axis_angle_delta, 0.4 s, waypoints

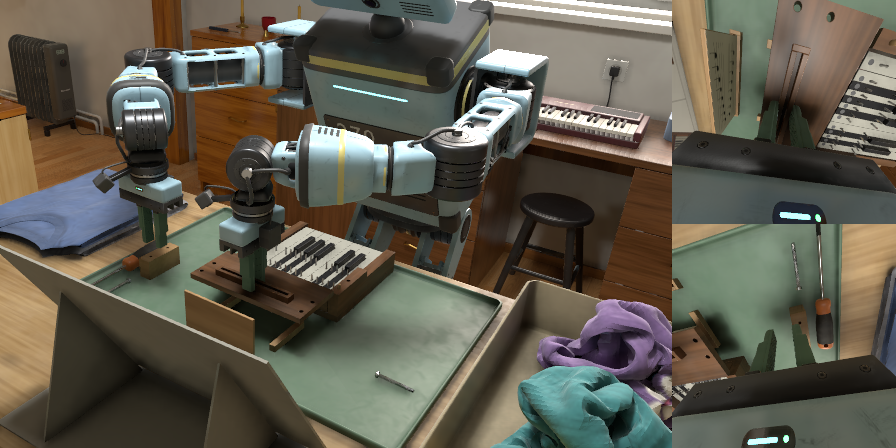R 561 -211 97, -1 0 -100, -1 -100 0, 23. L 565 23 95, -1 0 -100, -100 0 1, 17. Base. Camera 1267 585 649, -77 -45 -44, -53 85 5

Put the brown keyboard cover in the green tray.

right position: -8.4 7.6 0.3
left position: 1.8 0.1 -5.0; rotation: -0.03 -1.00 -0.02 0.6; gripper: 0.0
base: 0.0 0.0 0.0
